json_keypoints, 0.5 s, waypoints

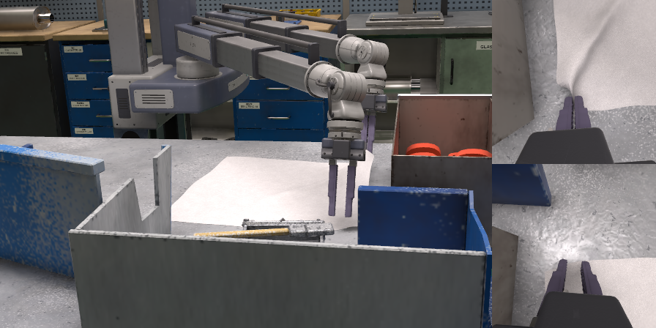R 567 -936 40, -3 -36 -93, -100 5 1, 20. L 591 -554 40, -3 -36 -93, -100 5 1, 2. Camera 699 -2167 550, -24 92 -31, 97 23 -5
{"right": {"points": [569.9, -893.1, 151.7, 586.6, -936.9, 39.4, 546.7, -934.9, 39.8]}, "left": {"points": [594.9, -511.0, 152.4, 580.0, -553.2, 40.5, 602.1, -554.4, 40.2]}}

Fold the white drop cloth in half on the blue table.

{"right": {"points": [570.0, -893.3, 152.1, 597.7, -937.5, 39.6, 535.7, -934.4, 40.3]}, "left": {"points": [595.0, -511.3, 152.6, 581.1, -553.3, 40.6, 601.2, -554.4, 40.3]}}
